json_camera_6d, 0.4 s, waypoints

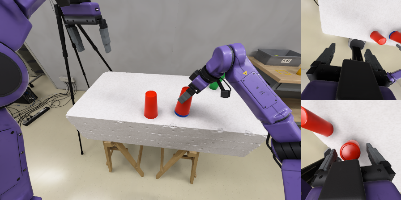R 170 -26 505, -31 49 81, 67 -50 56, 94. L -204 -188 394, 0 75 67, 99 8 -9, 94. Camera 1478, 0 -75 -67
{"right": {"position": [0.170, -0.026, 0.505], "rotation": [-0.677, -0.717, 0.169, 0.666, -0.498, 0.555], "gripper": 0.094}, "left": {"position": [-0.204, -0.188, 0.394], "rotation": [0.119, -0.661, 0.741, 0.993, 0.079, -0.089], "gripper": 0.094}}

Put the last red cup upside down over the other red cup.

{"right": {"position": [0.168, -0.063, 0.469], "rotation": [-0.676, -0.717, 0.171, 0.667, -0.497, 0.554], "gripper": 0.094}, "left": {"position": [-0.204, -0.188, 0.393], "rotation": [0.119, -0.661, 0.741, 0.993, 0.079, -0.089], "gripper": 0.094}}
